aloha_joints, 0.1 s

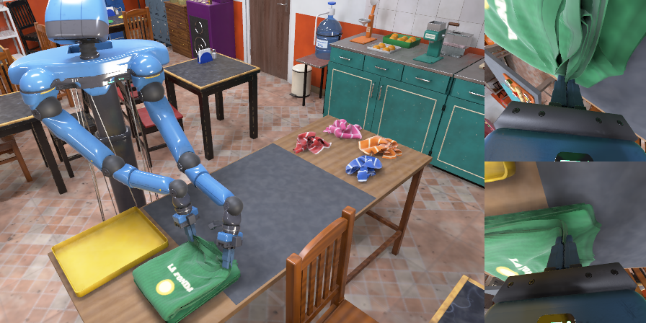R joints -47 47 45 -9 -78 23, 560 247 885, 28 8 -96, -41 91 -4, 7. L joints 19 42 49 29 -69 5, 745 343 883, 49 -31 -82, -35 79 -51, 6. Torso joints 679. Base. Camera 1661 134 1981, -79 25 -56, 32 95 -3
[0.339, 0.734, 0.848, 0.504, -1.209, 0.084, 0.07, -0.817, 0.819, 0.792, -0.154, -1.354, 0.397, 0.07, 0.679, 0.000, 0.000, 0.000]

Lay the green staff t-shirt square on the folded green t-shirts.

[0.352, 0.740, 0.807, 0.527, -1.185, 0.053, 0.06, -0.826, 0.821, 0.760, -0.162, -1.314, 0.412, 0.06, 0.679, 0.000, 0.000, 0.000]
